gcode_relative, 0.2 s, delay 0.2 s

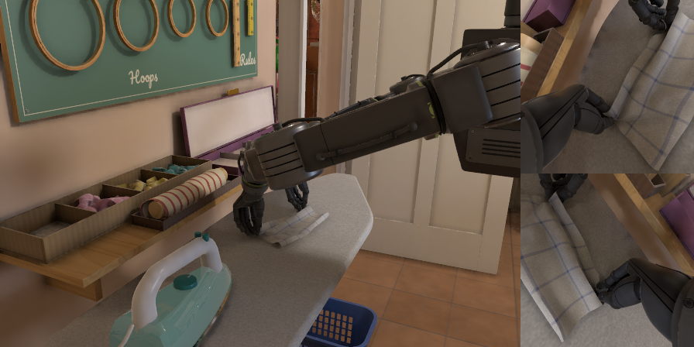R 523 -157 899, -30 -8 -95, 92 23 -31, 0, tips 14 36 104, 18 47 106, 3 44 105, -11 45 102, -23 45 92. L 551 40 899, -27 15 -95, -82 48 31, 0, tips 12 -39 103, 18 -48 106, 3 -41 103, -11 -45 102, -23 -46 92. Base. Camera 37 911 1366, 48 -82 -30, -87 -50 0

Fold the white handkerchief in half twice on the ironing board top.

T1 G91 G1 X0.0 Y0.0 Z0.0 A0.0 B0.0 C0.0 S6.2
T1 M100 (index) 0.0 1.3 0.0
T1 M100 (ring) 0.0 1.7 -0.1
T1 M100 (little) 0.1 2.3 -0.2
T2 G91 G1 X0.0 Y0.0 Z0.0 A0.0 B0.0 C0.0 S6.4
T2 M100 (thumb) -0.1 -0.9 -0.6
T2 M100 (index) 0.2 -1.2 -0.3
T2 M100 (middle) 0.0 -1.3 0.2
T2 M100 (ring) 0.0 -1.6 0.2
T2 M100 (little) 0.0 -1.4 0.0
